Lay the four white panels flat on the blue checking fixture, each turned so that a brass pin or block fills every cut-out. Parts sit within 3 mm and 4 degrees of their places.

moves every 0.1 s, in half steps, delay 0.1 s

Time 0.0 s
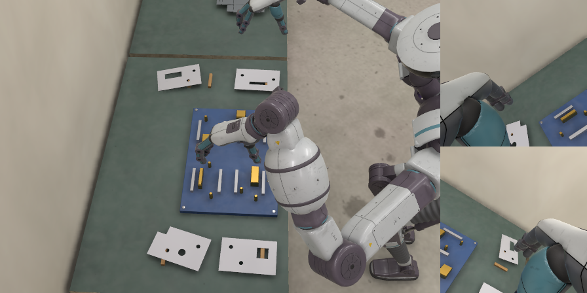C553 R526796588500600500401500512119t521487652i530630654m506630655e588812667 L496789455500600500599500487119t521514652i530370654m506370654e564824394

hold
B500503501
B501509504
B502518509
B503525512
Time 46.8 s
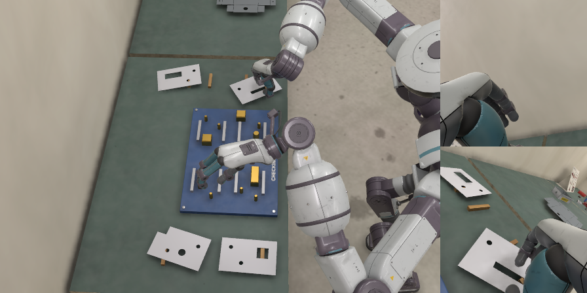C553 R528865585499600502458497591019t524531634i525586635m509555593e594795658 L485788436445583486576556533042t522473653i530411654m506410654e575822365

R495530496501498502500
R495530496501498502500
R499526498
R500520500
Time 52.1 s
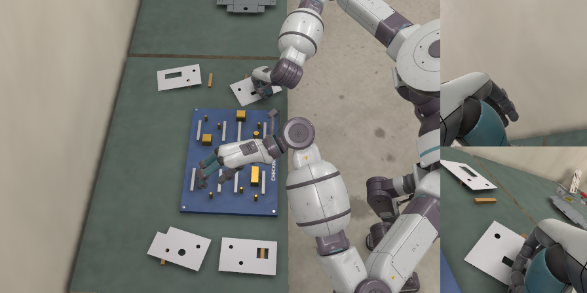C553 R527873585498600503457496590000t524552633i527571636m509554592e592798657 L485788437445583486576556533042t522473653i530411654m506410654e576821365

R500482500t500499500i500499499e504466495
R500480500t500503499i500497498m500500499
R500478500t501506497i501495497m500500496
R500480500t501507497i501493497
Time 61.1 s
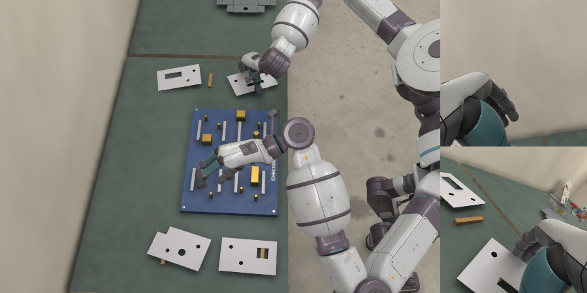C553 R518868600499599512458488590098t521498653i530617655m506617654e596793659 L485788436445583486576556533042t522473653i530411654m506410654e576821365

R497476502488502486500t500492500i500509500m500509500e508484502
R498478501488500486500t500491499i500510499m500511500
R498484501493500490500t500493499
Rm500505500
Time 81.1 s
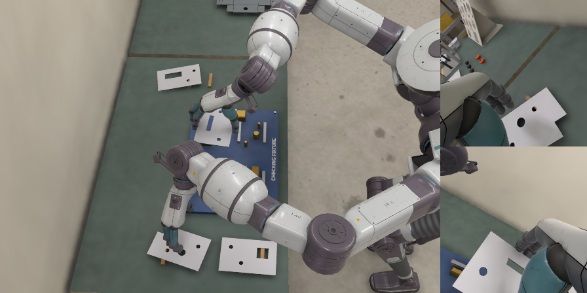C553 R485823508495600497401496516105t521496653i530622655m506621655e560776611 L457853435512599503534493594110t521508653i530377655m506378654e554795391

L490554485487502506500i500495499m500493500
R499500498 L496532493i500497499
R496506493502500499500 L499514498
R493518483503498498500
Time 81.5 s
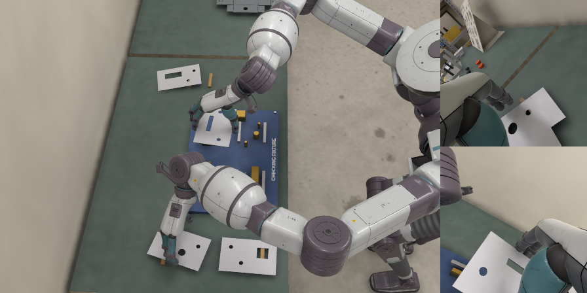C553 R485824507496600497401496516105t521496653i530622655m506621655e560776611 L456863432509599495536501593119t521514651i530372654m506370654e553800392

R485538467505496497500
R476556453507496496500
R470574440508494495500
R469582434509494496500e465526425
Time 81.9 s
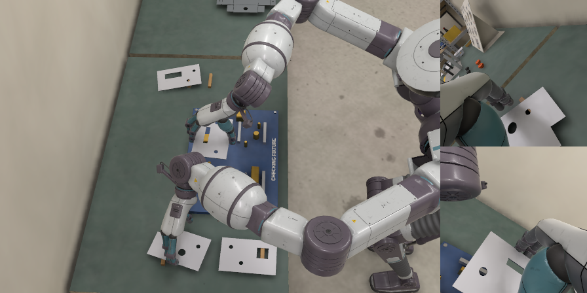C553 R482832500499600501401498514105t521496653i530622655m506621655e556779604 L456863432509599495536502593119t521514651i530373654m506370654e553800392

R472586439509494496500
R477582446508496497500
R481578460504496499500
R486566471503498501500e486530468
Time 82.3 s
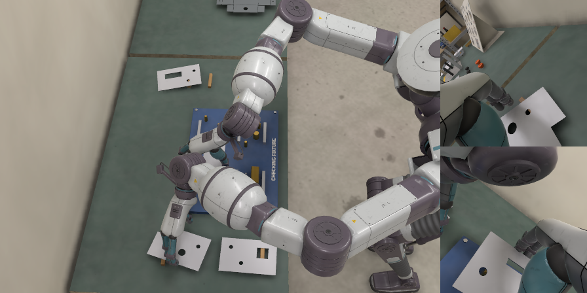C553 R476852487502600508400501509104t521496653i530622655m506621655e548789587 L456863431509599495536501593119t521514651i530373654m506370654e553799392

R493546486e492516481
R498526494
R499510498
R500504500
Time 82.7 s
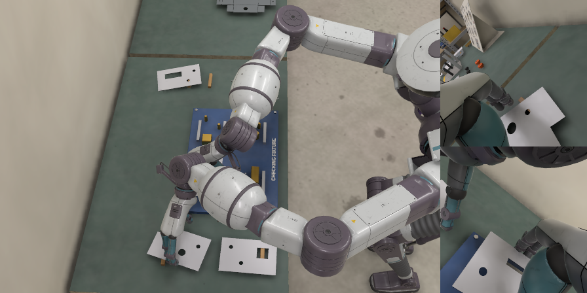C553 R475859485502600508400501509104t521496653i530622655m506621655e546792584 L456863432509599495536502593119t521514651i530373654m506370654e553800392

R500500500500498500500
hold
hold
hold
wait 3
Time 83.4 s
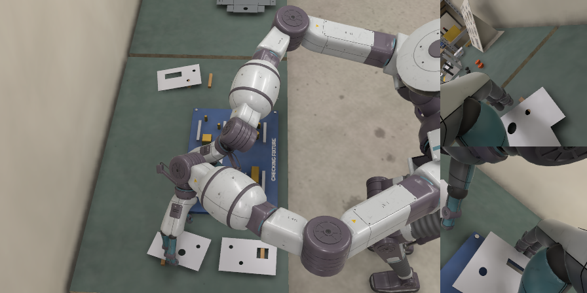C553 R475859485502600508400501508104t521496653i530622655m506621655e546792584 L455863432509599495536501593119t521514651i530373654m506370654e553800392

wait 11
R503504501
R503508501
R503512501
R503510501
R504510502
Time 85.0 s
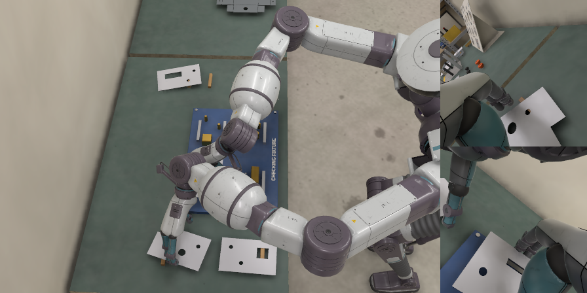C553 R475860485502600508400501508104t521496653i530622655m506621655e546793584 L455863432509599495536501593119t521514651i530373654m506370654e553800392

R504510502498498501500
R503512501
R501512502
R501512502
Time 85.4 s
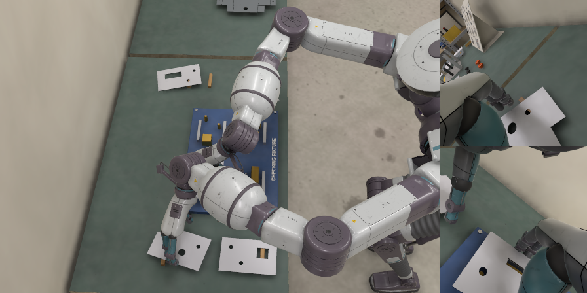C553 R476863485501600508400501507104t521496653i530622655m506621655e546794585 L456863432509599495536501593119t521514651i530373654m506370654e553800392

R501510502
R500510500
R500510500
R500510500
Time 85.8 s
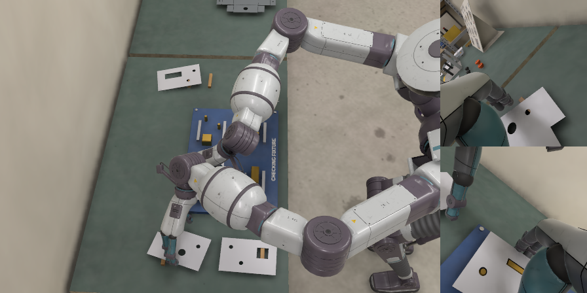C553 R476865486501600508400501507104t521496653i530622655m506621655e546796586 L455863432509599495536501593119t521514651i530373654m506370654e553800392

R500506500
R500504500
hold
hold
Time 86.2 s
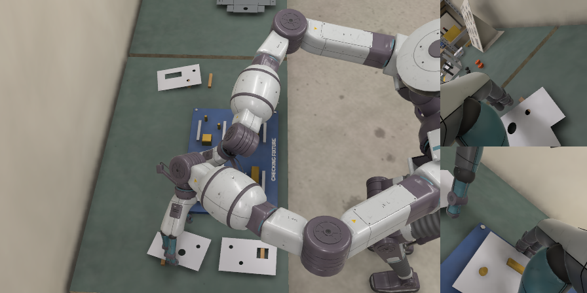C553 R476867486501600508400501507104t521496653i530622655m506621655e546796586 L456863432509599495536502593119t521514651i530373654m506370654e553800392

Rt502510502i500493502m499498500
hold
R500502500
hold
L500500500
Rt500511501i499492501
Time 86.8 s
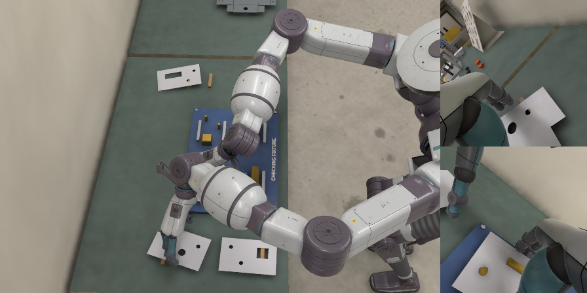C553 R476867486501600508400500507105t522496654i530622655m505621654e546797586 L456863432509599495536502593119t521514651i530373654m506370654e553800392

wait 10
Rt500510501m501498500
hold
hold
Rt500509502i500494502
hold
Rt500508501i500494501
Rt500506501i500495501m500499500
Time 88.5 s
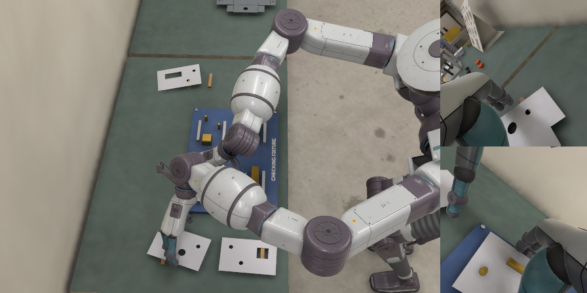C553 R476867486501600508400500507105t521496654i530623655m506621654e546797586 L456863432509599495536502593119t521514651i530373654m506370654e553800392

R500502500499500498500t500502500i500499500 L499500496
R500500500t500499500i500501500m500501500 L498502489
R500496500 L495506484
R500488500t500499500i500501500m500502500e502488499 L493510483499502498500
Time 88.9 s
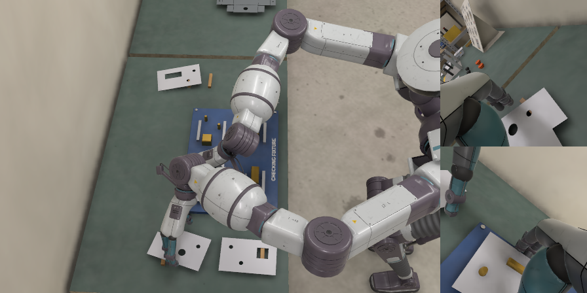C553 R476867486501600507400501507108t521495653i530624655m506622654e546797586 L455863430509599495536502593119t521514651i530373654m506370654e553800391

R501480502t500499500i500501500e503484501 L496512486
R503470508500498500500t500497500i500503500m500504500e505478508 L498512489498500501500
R507454522500496500500t500493499i500504499m500508500 L501510494
R512440540500496500500i500503499m500506500 L502508499
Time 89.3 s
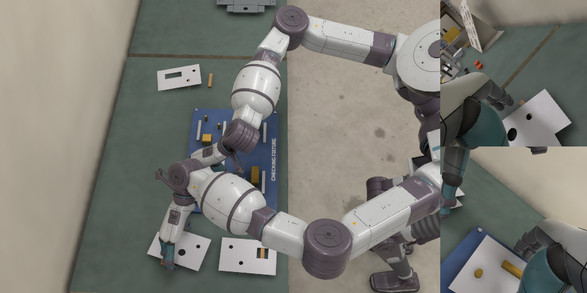C553 R477861488501600508400501506116t521491653i530627654m506627654e547792588 L455866427509599494536502593119t521514651i530373654m506370654e554802390

R521430565497494499500t500496499i500502499
R530436590497490499500e539470599
R535444608497490499500i500501500e551474617
R540454620499490498500e558484622
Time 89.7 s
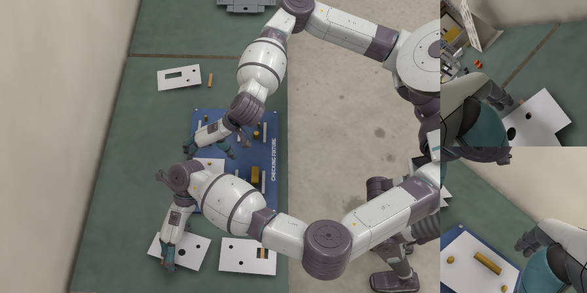C553 R481848502500600506400500501119t521487652i530629653m506630654e552788601 L454866427509599494536502593119t521514651i530373654m506370654e554801390

R542466626498490497500e567494624 L500504500
R540466627498490497500e577496624
R541470628498490497500e582502618
R541472628499490498500e589508614
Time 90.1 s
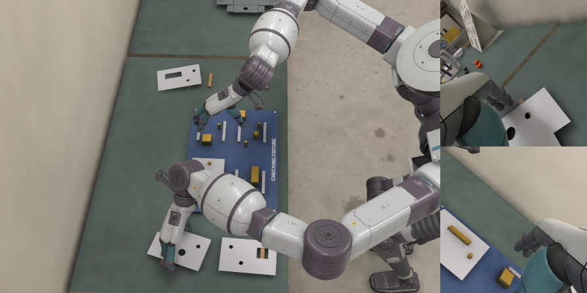C553 R490841527500600505400500493119t521487652i530630654m506630654e566786627 L454867427509599494536502593119t521514651i530373654m506370654e554802391

R542476630499490498500e591518605
R542478630498490497500e596522599
R542476630498490497500e605518594
R542480630498490497500e605524584
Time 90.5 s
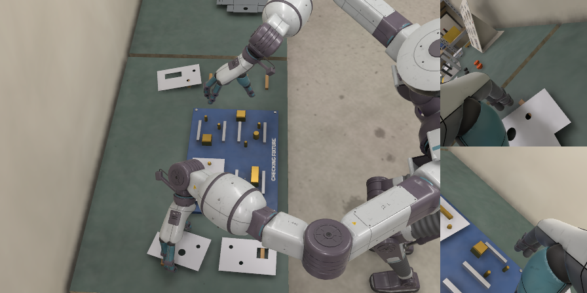C553 R499835554500600503401500486119t521487652i530630654m506630654e586788650 L454866427509599494536502593119t521514651i530373654m506370654e554801391

R541478628496490498500e607528576
R542482626496490498500e606530567
R538484616499490498500e598526555
R531486599499490498500e582524542
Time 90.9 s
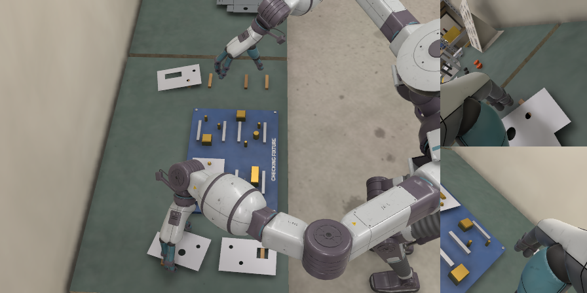C553 R508831580500600501402500479119t521487652i530630654m506630654e609794667 L454866427509599494536502593119t521514651i530373654m506370654e554801391

R521490568499492498500e555518526
R512494540499496498500e529510512 L499500498
R504500517e513504506
R501500504
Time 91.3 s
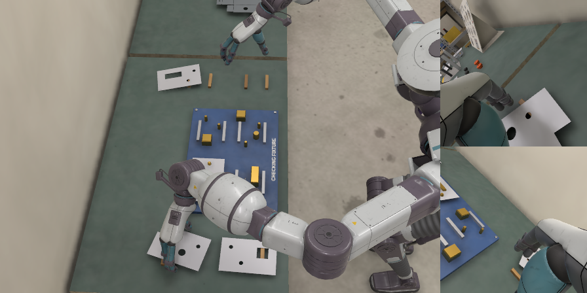C553 R512829593500600500403500474119t521487652i530630654m506630654e622798673 L455866427509599494536502593119t521514651i530373654m506370654e554801391

hold
hold
hold
hold
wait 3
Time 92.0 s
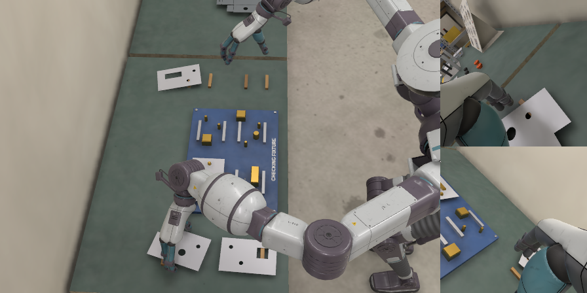C553 R512829593500600500403500474119t521487652i530630654m506630654e622798673 L454866427509599494536502593119t521514651i530373654m506370654e554801390

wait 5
L500504500
L500506500
L500510500
L500512500502500499500
L500512500
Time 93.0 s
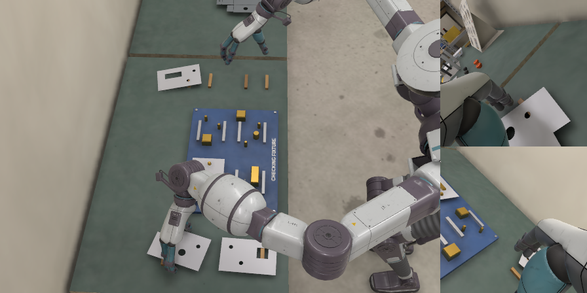C553 R512829593500600500403500474119t521487652i530630654m506630654e622798673 L454867427509599494536502593119t521514651i530373654m506370654e554802390

L500512500
L500510500
L500508500
L500500500i500497499
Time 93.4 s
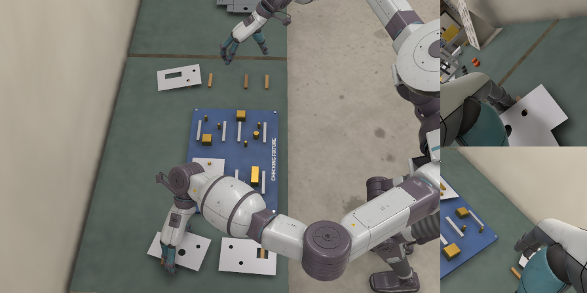C553 R512829593500600500403500474119t521487652i530630654m506630654e622798673 L454870427510599494536502593119t521514651i530373654m506370654e554803390

Lt501500500
Li500497499
Li500499499
Li500501500
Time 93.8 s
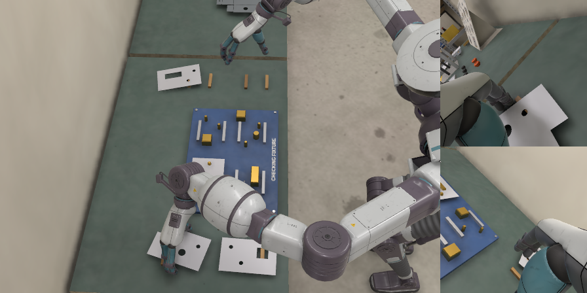C553 R512829593500600500403500474119t521487652i530630654m506630654e622798673 L454870427510599494536502593119t521514651i530370653m506370654e554803390

hold
Lt500494502i500506501m500503500
L499500503m500505500
L501500504t500491502i500508501m500508500
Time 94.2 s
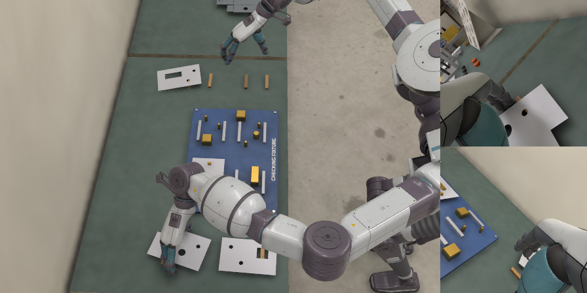C553 R512829593500600500403500474119t521487652i530630654m506630654e622798673 L455870427510599495536502593119t521513652i530372654m506370654e554803390

Lt500497501i500505500
L501502502499500498500m500505500
Lt500494501i500504501m500501500
Lt500486502i500508502m500503500
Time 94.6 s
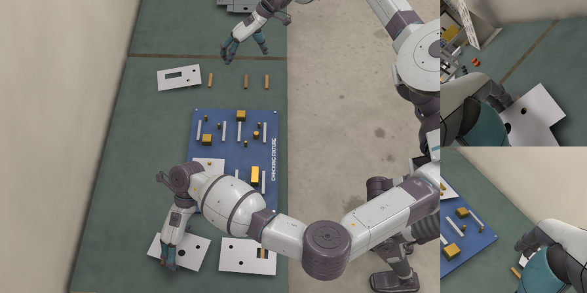C553 R512829593500600500403500474119t521487652i530630654m506630654e622798673 L455869428510599494536502593109t521508653i530379654m506378654e553803391

Lt500479503i500513503m500505501
Lt501481503
Lt501482502i499513501m500506500
Lt501481502m500506500
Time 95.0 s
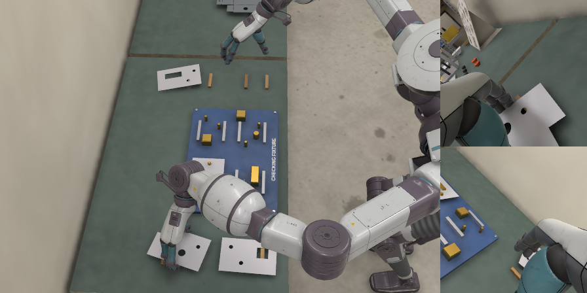C553 R513829593500600500403500474119t521487652i530630654m506630654e622798673 L455869428510599494536502593105t521505654i530380655m506379655e553803391

Li499514501
L501502497499498503500t501481502i500512502
L501498497t501483502i500511502m500504500
L499494498t501484502i500510501
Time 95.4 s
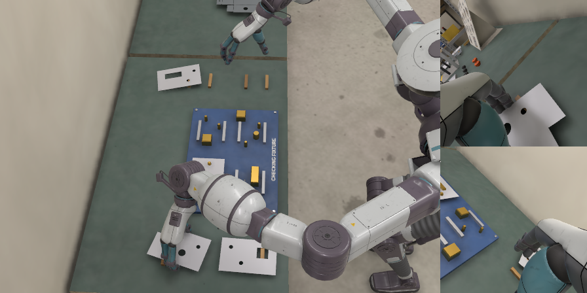C553 R512829593500600500403500474119t521487652i530630654m506630654e622798673 L455869428509599495536502593105t521505654i530380655m506379655e553803391

L500488500t501485502
L500484500
L500484500t501486502i500510502
Lt501487502i500509502
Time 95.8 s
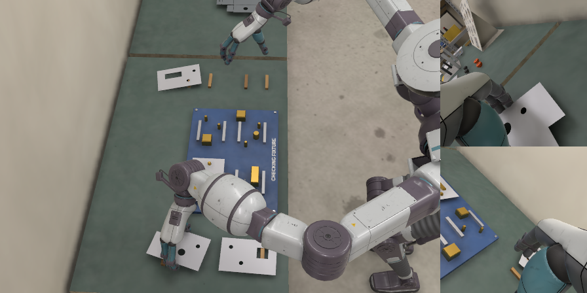C553 R512829593500600500403500474119t521487652i530630654m506630654e622798673 L455867428509599494535502594105t521505654i530380654m506379654e554802390

Lt501488502m500503501
Lm500503500
Lt500486502i499510501m500504500
R499500498501502502500t500502501i500498501m500497500 L501494502500502500500
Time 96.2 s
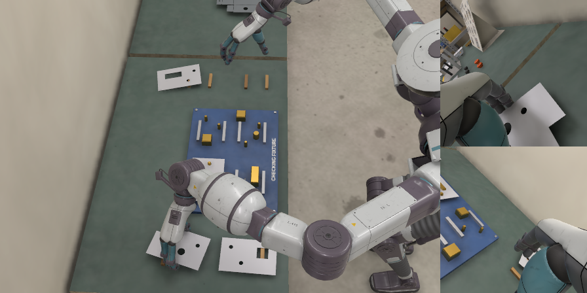C553 R512829593500600500403500474119t521487652i530630654m506630654e622798673 L455866428509599494535502593105t522505654i530380655m506379655e554802391

R496500498503504505500t500506501i500494501m500493500 L501484504500506500500
R488498493506508513500t500509501i500491501m500490500 L501470509500512500500
R480494487508514523500t500511501i500491500m500489500 L505450518501522502500t500486502e513474487
R472492480511520536500t500511501i500494499m500489501 L508430531501532502500e518464481
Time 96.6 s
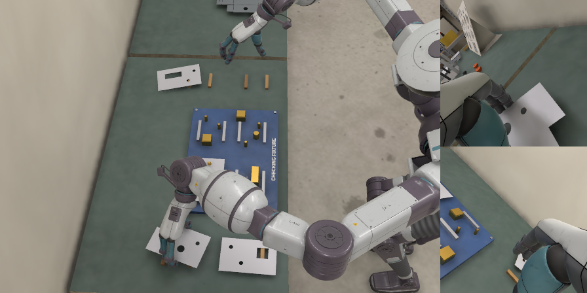C553 R510829592494600503402495478108t521493653i530621656m506622654e622798673 L455862429509599494541502591105t521505654i530380654m506379655e554801390

R468486473512522544500i500494499m500489500 L514416546503542501500i500509501m500503500e521458481
R468480466510520551500i500492500m500489500 L518416560503550501500e523460480
R470470458506516556500t500501498i500490500m500489500 L518420572503554501500t500487501
R477466450502510558500t500504499i500489500m500489500 L519426581503556501500
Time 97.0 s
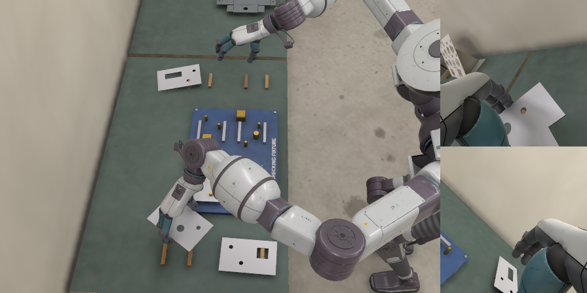C553 R502825587465593513407466492086t521503654i530611655m506608654e619798672 L458845440506600492568502573105t521505654i530380654m506379654e558793386

R485462445498504559500t500508499i500489500m500489500 L521430587506556501500
R492456441493496559500t500510500i500490500m500489500 L523432590506558501500t500489502i500508501e511476495
R499454436491490559500t500511500i500489500m500490500e481528496 L524434592504558499500t500491502i500506501m500502500e509474499
R508454432490486557500t500511500i500490500m500495500e482528495 L524436594504558499500t500493501i500505501e503478505
